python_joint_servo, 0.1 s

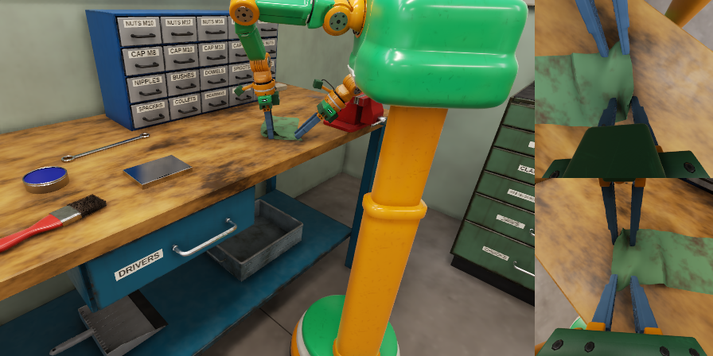R joints 58 -14 -115 81 -144 33 37, 212 230 896, 3 68 -73, 100 -7 -2, 21. L joints 16 99 -66 116 87 -35 -79, 213 321 895, 6 -18 -98, -99 7 -7, 24. Torso joints 899. Camera -830 361 1293, 88 -3 -48, -1 -100 4
right.servo_j([1.012, -0.238, -2.004, 1.414, -2.520, 0.568, 0.651])
right.gripper.move(0.021)
left.servo_j([0.276, 1.729, -1.146, 2.022, 1.519, -0.611, -1.371])
left.gripper.move(0.024)
torso.move(0.899)

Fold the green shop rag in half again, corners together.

right.servo_j([1.014, -0.244, -2.009, 1.400, -2.509, 0.567, 0.645])
left.servo_j([0.277, 1.718, -1.142, 2.009, 1.520, -0.618, -1.376])
left.gripper.move(0.023)
